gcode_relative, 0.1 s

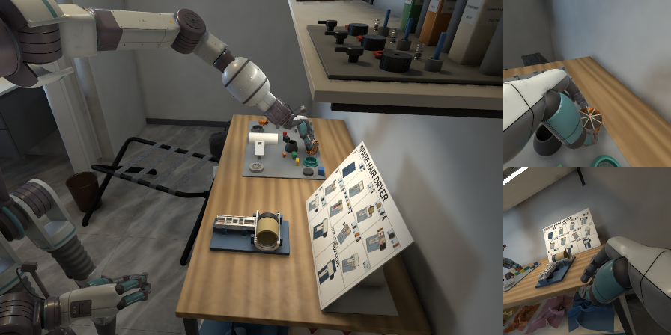R 383 4 67, 8 86 -50, 97 5 25, 6, tips 22 45 153, 30 71 155, 6 71 154. L 611 890 62, 56 6 -83, 11 -99 0, 31, tips 22 -22 153, 22 -92 154, 9 -54 88. Base. Camera 817 -338 728, -31 77 -56, 92 38 2

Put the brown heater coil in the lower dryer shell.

T1 G91 G1 X0.0 Y0.0 Z0.0 A0.0 B0.0 C0.0 S6.3
T2 G91 G1 X0.0 Y-0.1 Z5.1 A0.0 B0.0 C0.0 S15.6
T2 M100 (middle) 0.0 -0.2 -1.1
